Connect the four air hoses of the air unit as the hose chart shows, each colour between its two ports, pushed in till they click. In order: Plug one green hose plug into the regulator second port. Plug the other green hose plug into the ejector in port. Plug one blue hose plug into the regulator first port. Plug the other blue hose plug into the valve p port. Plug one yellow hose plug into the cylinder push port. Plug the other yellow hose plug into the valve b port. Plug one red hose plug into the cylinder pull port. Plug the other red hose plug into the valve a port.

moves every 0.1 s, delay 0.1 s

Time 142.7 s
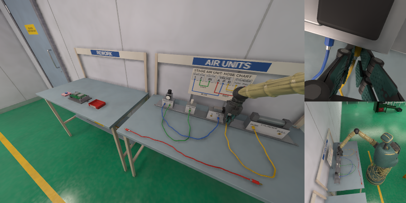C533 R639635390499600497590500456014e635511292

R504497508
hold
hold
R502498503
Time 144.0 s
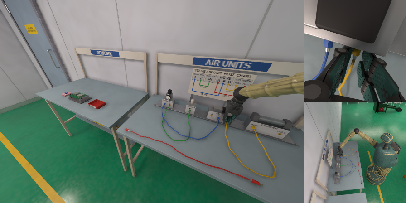C533 R639635390499600499590500456027e634510290

R499500501
R498495500
R497488496500501500500
R496479488502503499500
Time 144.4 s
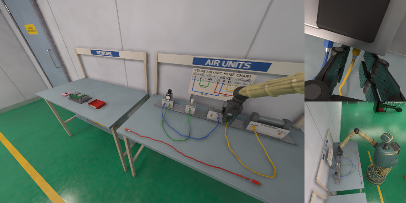C533 R639634390499600499590500456027e634510290

R494473480504507499500
R491474469507513498500e495465463
R490479459510518498500e489458457
R489487451512522498500e477453458
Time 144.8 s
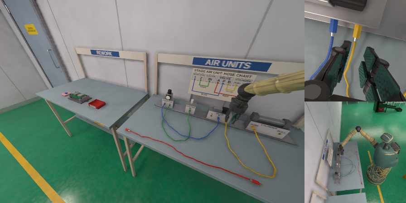C533 R637625382502600505584502446027e632498279

R489493447512526498504e463452466
R488499444510528499500
R488502441508529500506
R489505440505530502500
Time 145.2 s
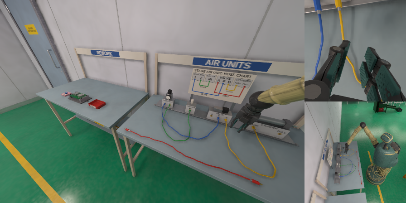C533 R632621360509597521559512420031e618478264

R489506440502530504506
R489508440500529505500
R488510440499529506507e473486491
R487511441498529507500
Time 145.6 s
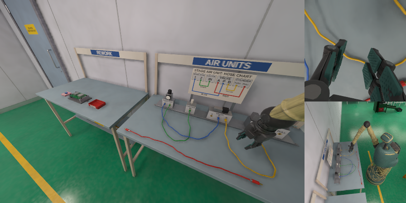C533 R628624334515596522519519404042e597466260

R487511442497529508505
R488512445497527508500
R490511451497524508500
R493508464498517506500
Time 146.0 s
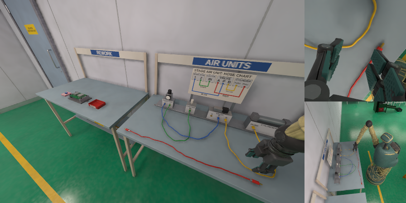C533 R623628309512598514475517405055e591463255

R495505478498510504500
R497502490498505502500
R498501498499502501503
R499500500499500500500
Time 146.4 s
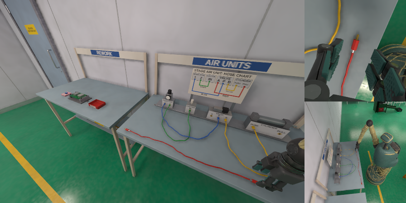C533 R621631297508599510457513411055e592462252

R500500500
hold
hold
R499503502499500500493
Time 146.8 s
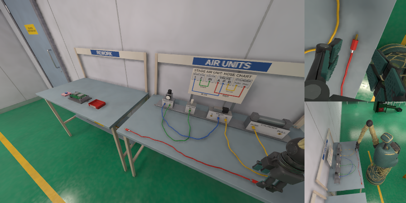C533 R621631297508599509457512411058e592462253

R499507504497499500477
R498513506495499501500
R497518508493500501485
R497521507493500501500e505515533
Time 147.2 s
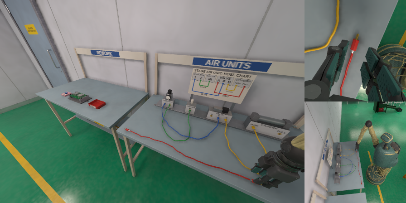C533 R620635299507600504457507410031e592466263

R498520506495499501500e507515529
R499517503497499501500e506512522
R499513501e504510516
R499509501e503507510
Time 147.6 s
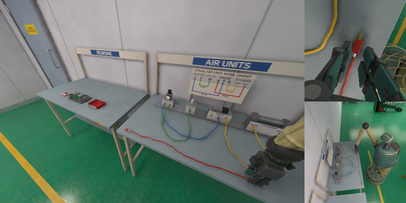C533 R619643301506600497458500409024e594471273

R499507500e503505508
R499504500e502503505
R500502500e501501502
Re500501500
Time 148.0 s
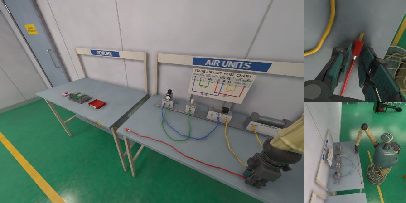C533 R619646301506600497458500409024e595473275

hold
hold
R500500500500500500476
hold
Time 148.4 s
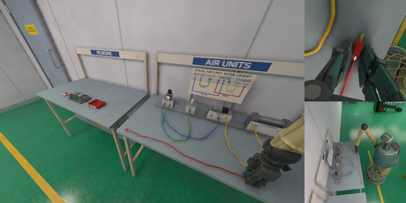C533 R619646301506600497458500409024e595473275

hold
R499499500
hold
hold
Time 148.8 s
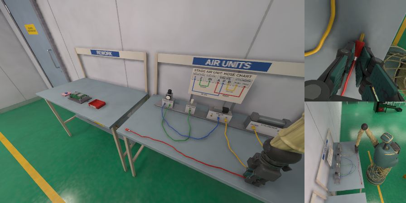C533 R619646301506600497458500409014e595472275

hold
R500494500
R502487501500499499500
R507476503501496498500
R514469506503492496500e493483468
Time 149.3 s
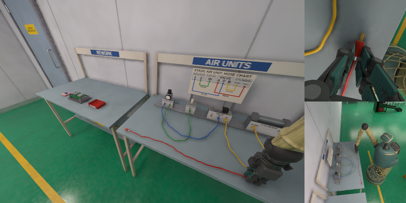C533 R620642302507600498459501409014e593469270

R526469510506486494500e497484467
R537474515508480491500e502490474
R546482520508475489500
R551489522506472489500
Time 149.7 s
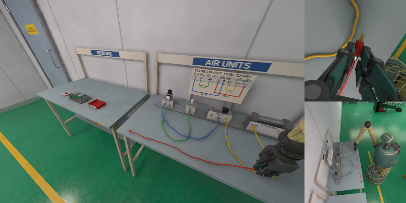C533 R630631306514599507478511403013e593465260

R555493523503471489500
R558496523501470489500
R559498523498469490500
R559500523495469492500
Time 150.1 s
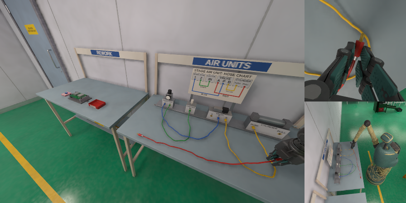C533 R656627317522595522528515405014e612470252

R558503523493469494500e561531477
R557506523492469496500e557535484
R554508524491471499500e552539492
R550509522491474502500e545540500
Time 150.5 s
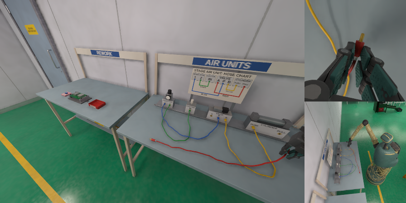C533 R678629326519596521564504424014e632481244

R545510523491477504500e542543506
R539511526492481505500
R531510527493487504500
R523509526494493503500
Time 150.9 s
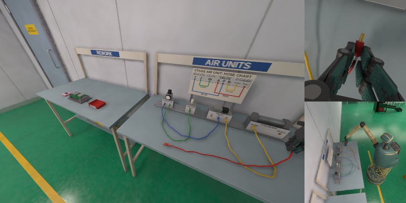C533 R698633336507599513587500450014e651500246

R513505520496497501500
R505502513498499500500
R501499506
R499499503
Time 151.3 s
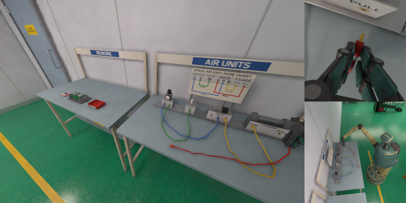C533 R704636345503600506590500456014e655509254

hold
R500500500
hold
R498498501
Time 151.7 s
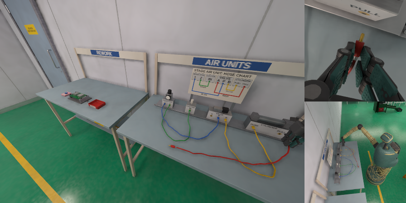C533 R705636346503600506590500456014e655510255

R499498503
R501499507
R501499511
R502499512
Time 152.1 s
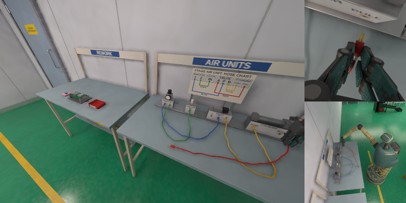C533 R705636347503600506590500456014e656510256

R503499512
R504498511
R503499510
R503499510
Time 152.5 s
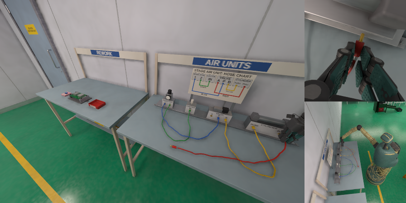C533 R707636352503600506590500456014e655512260

R504498510e503507504
R505498510e503506503
R505498509
R505498510
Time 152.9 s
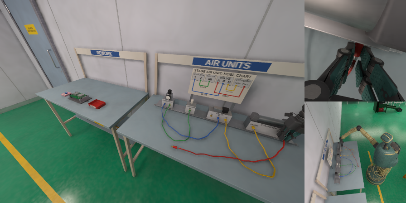C533 R708636356502600505590500456013e656515263

R505498510
hold
R504498508
R503498506
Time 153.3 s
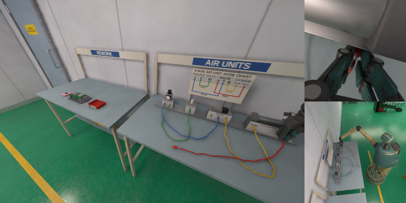C532 R708636357502600504590500456013e657516265

R501499501
R499499499
R499499499
hold
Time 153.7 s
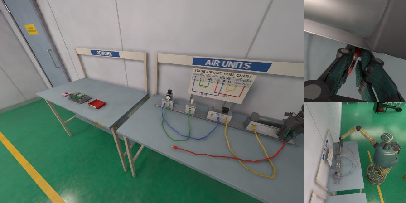C533 R708636356503600506590500456013e656515263

R500498499
hold
R500498499501500500513
hold
R500498500
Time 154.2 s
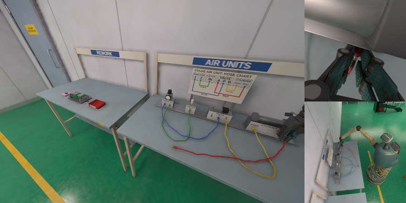C533 R708636356503600506590500456014e656515262

hold
R499497500
R498492498
R492484497500499499500
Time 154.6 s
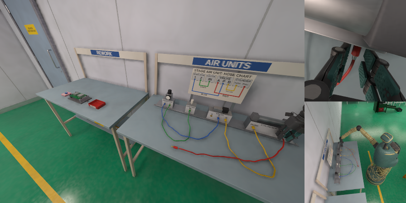C533 R708636356503600507590500456027e656515262

R484476495500497498500
R473473493501494497500
R460476492502489496500
R449483492503486495500e481468480
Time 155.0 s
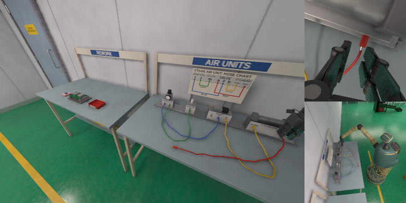C533 R702627354505600508592499460027e652506257

R441490495503483493500e477468485
R438495495503482493500e473469491
R436497495503482493500e471469495
R435498495503482493500
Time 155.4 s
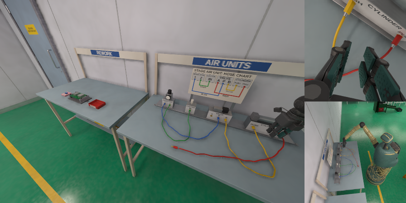C533 R679622351512598515598491482027e642492251

R435498495503481494500
R436499496502482495503
R436500496502482496500e467479506
R435501497502482496503e467481508
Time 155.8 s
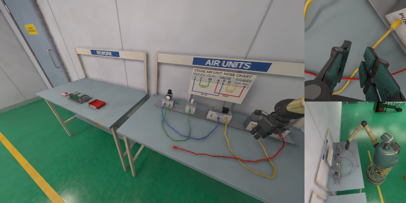C533 R651622349517596523598481509029e626479253

R435503496501481497500e465483511
R435504495500481498504e463485513
R435504496500482498500e463487513
R436504495500482498504
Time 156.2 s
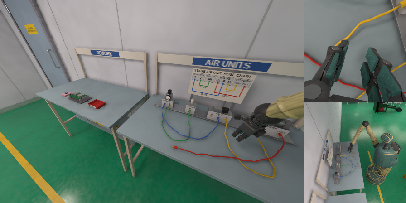C533 R624623347514594529591475534036e609471258

R436505495499481498500
R436506496498481499504
R435507496498481499500
R436507496499481499504
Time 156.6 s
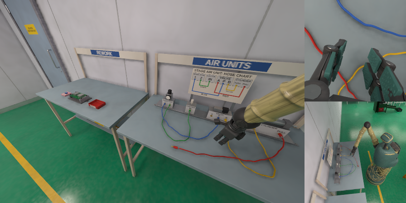C533 R596625344510594531577473558045e591466265

R435506496499481499500
R435505496498481499503
R436506496498481500500
R438507496499482500504e476502510
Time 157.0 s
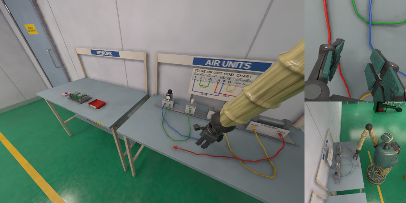C533 R566628341503595531554473579052e569464272

R441506497499484500500e475502510
R451504498499487500500e483502508
R466502499499490500500e491502506
R481501500500494500500e499502504
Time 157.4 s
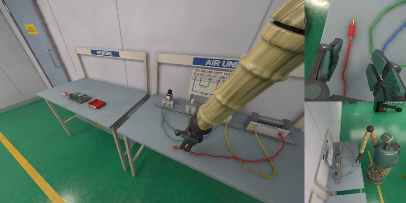C533 R545630339498596529537474589056e560465275

Re504501502
Re504501501
R499500501500500501500
R499500501
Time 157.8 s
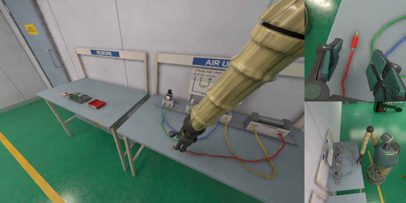C533 R540631339496596529532474591056e559465276

R500501502499500501495e514503504
R500504503496499500500
R502510504492499500483
R504517507488500501500e582536530
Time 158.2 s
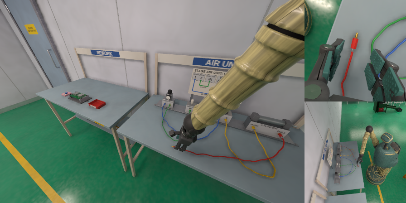C533 R540631340496596526532476592051e567467279

R504520508485500502485e577544533
R502521506486499502500e558543531
R501519504490499501500
R500516502495500500500
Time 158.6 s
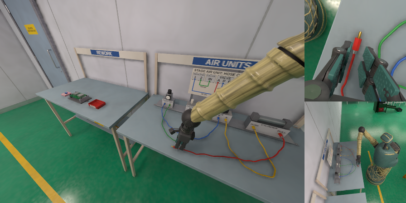C533 R541639342494600507531495595024e597484291

R499512501498500500500
R499508500
R500506500
hold
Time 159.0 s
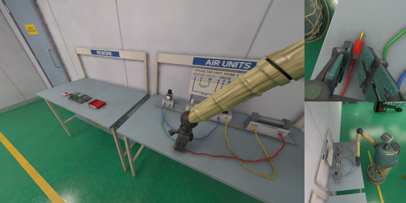C533 R541645343493600502531500595024e598489297

R499501500
hold
R499500500500500500476
hold
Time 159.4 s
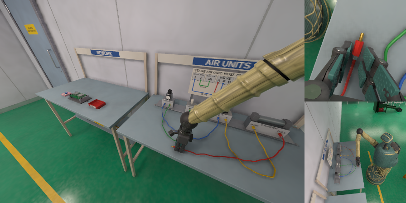C533 R541646343493600502531500595024e598490298

R500500500
hold
hold
hold
R500495500
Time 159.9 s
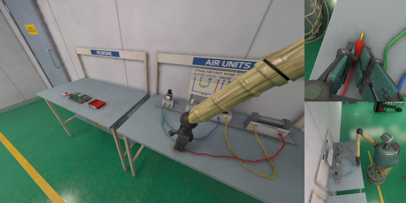C533 R541646343493600502531500595014e598490298

R501488500501501500500
R505477502502504500500
R510470506504508500500
R518469511508514501500e501476468
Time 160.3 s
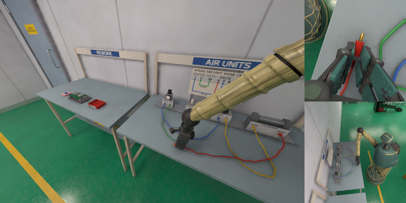C533 R543637344494600506537497593014e600484290

R526473515511519501500
R532480518512524501500
R536487520511526501500
R539491522510528501500
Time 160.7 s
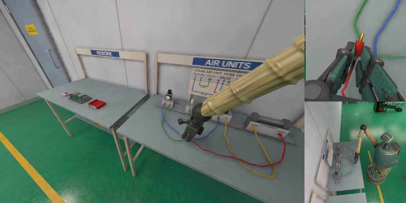C533 R556629352496597524565485574014e591473279

R541494523509530502500
R542496522506530504500
R542498523504529505500
R543501523502530506500
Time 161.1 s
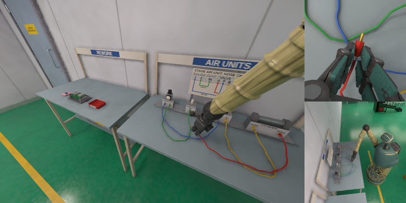C533 R572627360503595532589483543014e582470278

R542502524500530506500
R540503523498530506500
R541506522496530507500e526517513
R541508522494529507500e531521515
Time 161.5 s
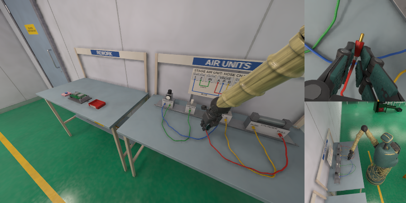C533 R589628370507596529600492500014e587474283

R540510523493526506500e531524518
R536511526492522506500e528527521
R531511527492518505500e525529522
R525509526493512504500
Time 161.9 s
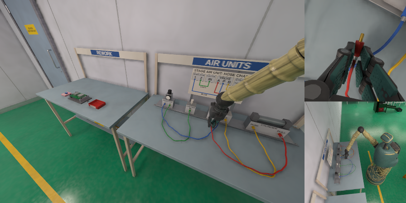C533 R606632381506599515593500464014e601484290

R520507524495507503500
R512505518497503501500
R506503512498501500500
R501501506
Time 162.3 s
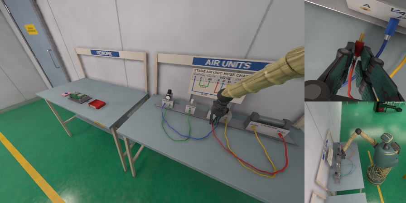C533 R613636390503600507590500456014e608495297

hold
hold
hold
R500499502
